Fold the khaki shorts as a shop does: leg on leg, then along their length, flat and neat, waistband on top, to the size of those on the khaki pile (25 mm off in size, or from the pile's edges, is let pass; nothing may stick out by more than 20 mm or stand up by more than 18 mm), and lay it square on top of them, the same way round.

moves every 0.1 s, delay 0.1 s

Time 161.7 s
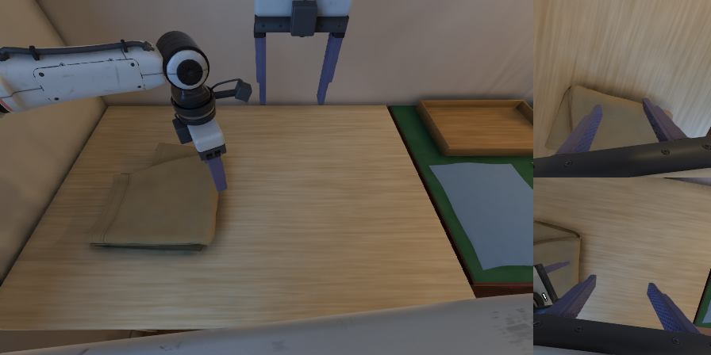C555 R512568345500600500600500500099e571496298 L470609329500600500545500411082e407531290 E494554

L511491476499485500503
L511491478499486500500
L511491479499486500500
L512492481499486500500
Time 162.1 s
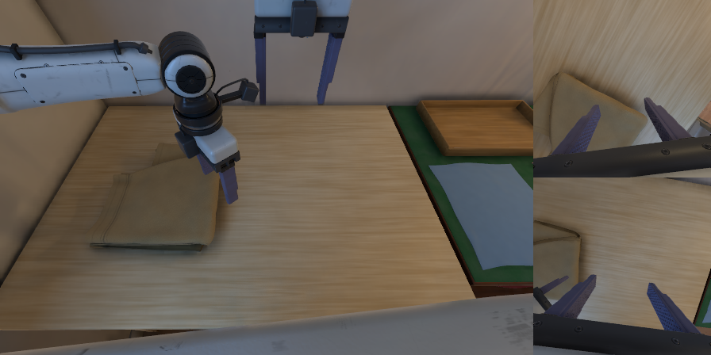C555 R512568344500600500600500500099e571496299 L475604318500600500564500423085e406529289 E494554

L513492482500485500504
L514491482500485500500
L515491482499486500500
L516492483499486500500
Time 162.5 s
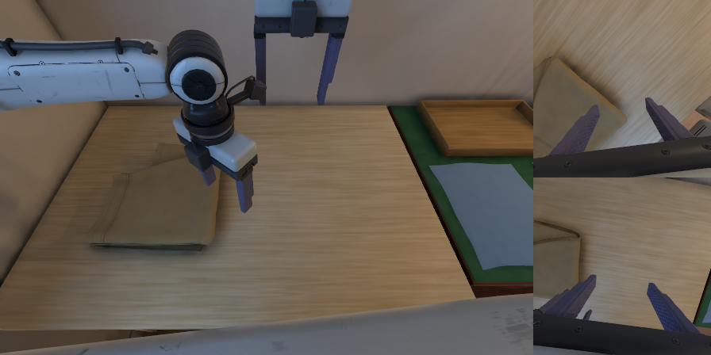C555 R512569344500600500600500500099e571497299 L480600310500600500580500440089e408527290 E494554

L517493483500485500504e511492504
L518493483500485500500
L519492484500485500500
L520493484499486500500
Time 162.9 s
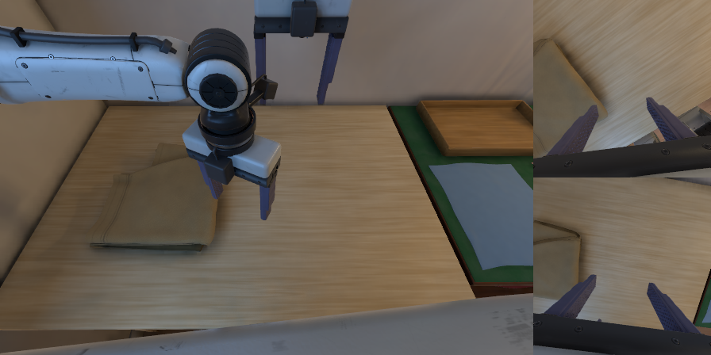C555 R512569344500600500600500500099e571496299 L488597303499600500591501459093e414524292 E494554

L520493484499486500504
L521493485500486500500
L520494486500487500500
L519495487500488499500
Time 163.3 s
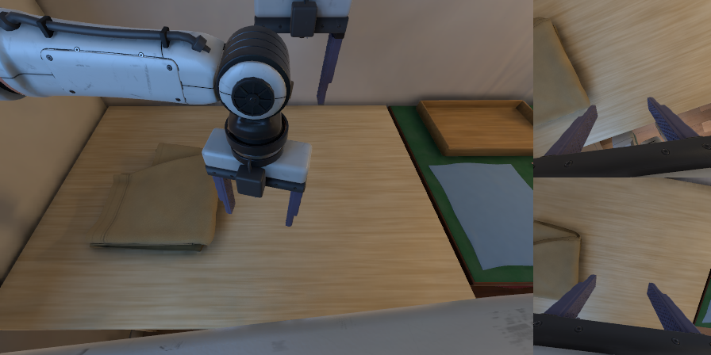C555 R512569344500600500600500500099e571497299 L497594296499600500598501480097e422522294 E494554

L518495489500489499503
L515496491500491500500
L512497492500493500500
L509498494500495500500
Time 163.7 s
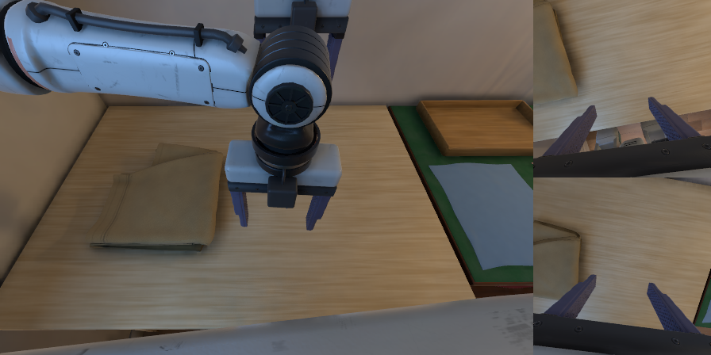C555 R512569344500600500600500500099e571497299 L504592291499600500600501496100e429520295 E494554

L507498497500496500500
L504499499
hold
hold
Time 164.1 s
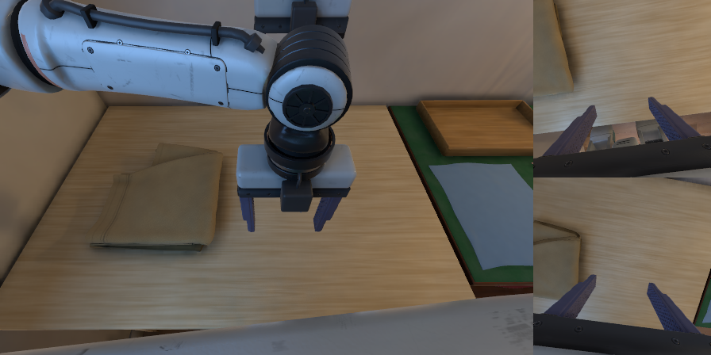C555 R512569344500600500600500500099e571496299 L507592290499600500600501500100e433519295 E494554

hold
hold
hold
hold
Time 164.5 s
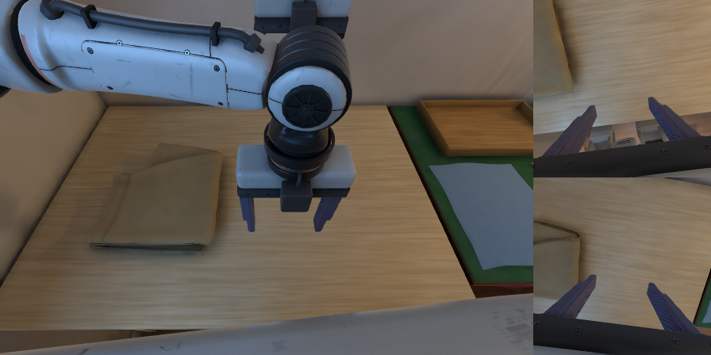C555 R512569344500600500600500500099e571497299 L507592290499600500600501500100e433520295 E494554

hold
hold
hold
hold
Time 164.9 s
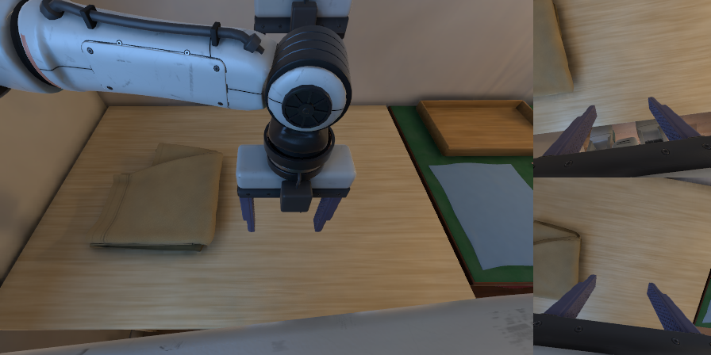C555 R512569344500600500600500500099e571497299 L507592290499600500600501500100e433520295 E494554

done
